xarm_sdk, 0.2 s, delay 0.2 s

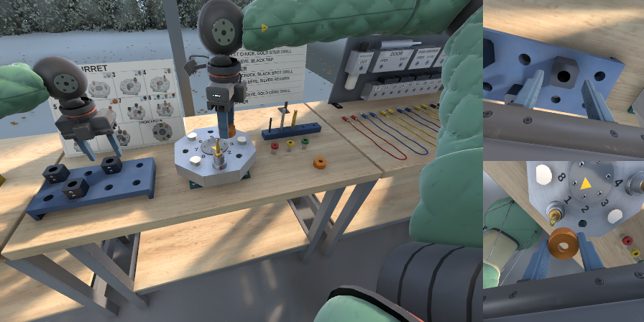R 543 -180 195, 0 0 -100, 80 -60 0, 41. L 699 135 102, 0 0 -100, -16 -99 0, 58. Base. Camera 138 -36 457, 69 -31 -65, -41 -91 0
right.set_servo_cartesian([542.6, -180.5, 195.0, -179.9, 0.0, 53.1])
right.set_gripper_position(313)
left.set_servo_cartesian([698.6, 134.6, 102.0, 179.8, 0.1, -9.2])
left.set_gripper_position(447)
base.move(0.0, 0.0, 0.0)

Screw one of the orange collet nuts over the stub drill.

right.set_servo_cartesian([548.2, -154.5, 189.8, -179.8, 0.1, 58.2])
right.set_gripper_position(235)
left.set_servo_cartesian([698.9, 135.3, 101.3, 179.8, 0.1, -9.2])
base.move(0.0, -0.1, 0.0)
